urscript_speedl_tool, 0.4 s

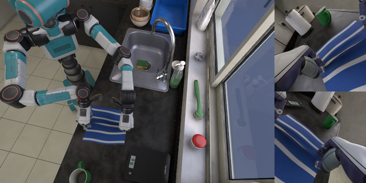R -245 900 300, 1 100 0, -10 0 -100, 20, tips 15 31 122, 24 66 123, 6 65 123, -9 31 79, -18 32 70. L -47 905 273, 0 100 0, 9 0 100, 0, tips 15 -38 123, 22 -50 120, 6 -49 124, -8 -29 64, -17 -31 57. Camera 1721, 3 87 50, 100 -3 0

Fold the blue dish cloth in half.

speedl(in_tool([0.000, -0.001, 0.011, 0.00, 0.00, 0.00]), a=5) # right
rq_move(200) # right
set_thumb([0.000, 0.000, 0.000]) # right
set_index([0.000, 0.000, 0.000]) # right
set_middle([0.000, 0.000, 0.000]) # right
set_ring([0.000, 0.000, 0.000]) # right
set_little([0.000, 0.000, 0.000]) # right
speedl(in_tool([0.000, 0.000, 0.000, 0.00, 0.00, 0.00]), a=5) # left
rq_move(255) # left
set_thumb([0.000, 0.000, 0.000]) # left
set_index([0.000, 0.000, 0.000]) # left
set_middle([0.000, 0.000, 0.000]) # left
set_ring([0.000, 0.000, 0.000]) # left
set_little([0.000, 0.000, 0.000]) # left
